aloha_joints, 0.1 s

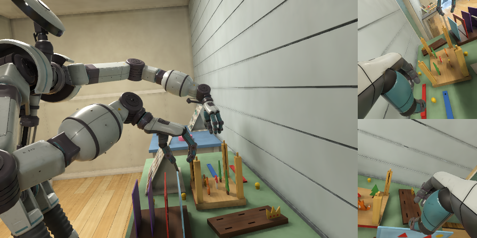R joints 32 55 -28 135 21 -80 72, 586 -244 1009, 22 17 -96, 94 -29 16, 42, tips 22 27 153, 30 89 155, 6 89 155. L joints 114 47 -125 72 -23 47 97, 795 296 1004, 4 -13 -99, -30 94 -14, 44, tips 21 -25 153, 29 -90 154, 6 -90 154. Torso joints 535. Base. Camera 555 -1224 1252, 4 99 -11, 100 -5 -9
[1.982, 0.820, -2.189, 1.251, -0.409, 0.825, 1.701, 0.37, 0.021, -0.025, 0.153, 0.029, -0.090, 0.154, 0.006, -0.090, 0.154, 0.552, 0.956, -0.496, 2.349, 0.368, -1.396, 1.250, 0.35, 0.022, 0.027, 0.153, 0.030, 0.089, 0.155, 0.006, 0.089, 0.155, 0.535, 0.000, 0.000, 0.000]

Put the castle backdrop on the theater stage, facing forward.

[1.980, 0.820, -2.188, 1.250, -0.408, 0.825, 1.700, 0.37, 0.021, -0.025, 0.153, 0.029, -0.089, 0.154, 0.006, -0.090, 0.154, 0.594, 1.013, -0.525, 2.320, 0.490, -1.368, 1.121, 0.35, 0.022, 0.027, 0.153, 0.030, 0.089, 0.155, 0.006, 0.089, 0.155, 0.535, 0.000, 0.000, 0.000]
